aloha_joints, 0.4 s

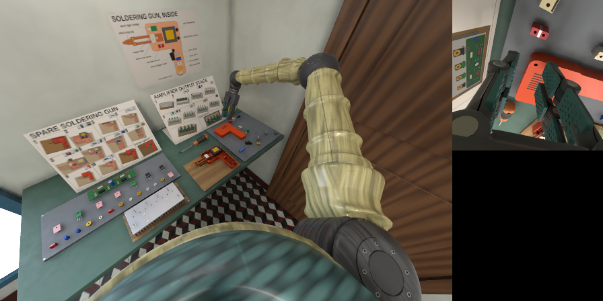R joints 110 41 42 64 -37 -73 -107, 881 -421 881, -13 34 -93, -94 -34 1, 32. Torso joints 606. Base. Head -27 47. Camera 122 -37 1454, 61 -30 -73, -45 -89 0
[1.913, 0.724, 0.736, 1.117, -0.653, -1.273, -1.875, 0.29, 0.606, 0.000, 0.000, 0.000, -0.463, 0.819]

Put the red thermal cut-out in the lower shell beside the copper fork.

[1.900, 0.721, 0.732, 1.115, -0.656, -1.255, -1.879, 0.29, 0.606, 0.000, 0.000, 0.000, -0.460, 0.818]
